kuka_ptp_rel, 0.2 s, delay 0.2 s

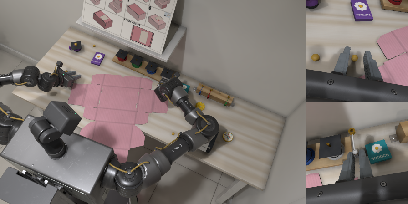R joints 80 36 -82 101 -67 -52 -36, 685 -235 857, 76 -5 -64, -6 -100 0, 11. L joints 56 65 -72 128 -32 -47 -79, 546 294 817, 77 -22 -60, -27 -96 0, 28. Torso joints 612. Camera -146 -412 2138, 46 16 -87, 38 -93 3

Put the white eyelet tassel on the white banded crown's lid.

R: PTP_REL {A1 -0.74, A2 -2.76, A3 -0.58, A4 -2.34, A5 0.93, A6 -1.16, A7 -0.16}
R: GRIP(0.0)
